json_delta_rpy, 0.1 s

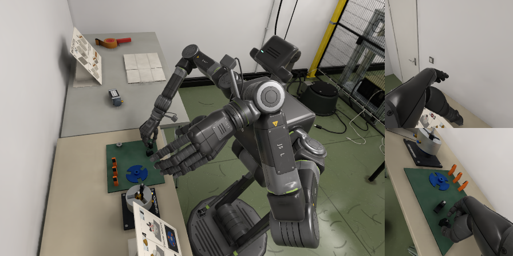R 358 -362 846, 0 0 -100, 94 35 0, 15, tips 15 26 124, 15 69 125, 6 43 74, -10 40 66, -21 39 60. L 497 187 1420, 60 -48 -64, -73 -66 -20, 96, tips 15 12 123, 21 -106 124, 4 -106 125, -13 -107 122, -28 -104 102. Base. Camera 653 534 1818, -38 -63 -67, -89 46 7

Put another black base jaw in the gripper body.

{}
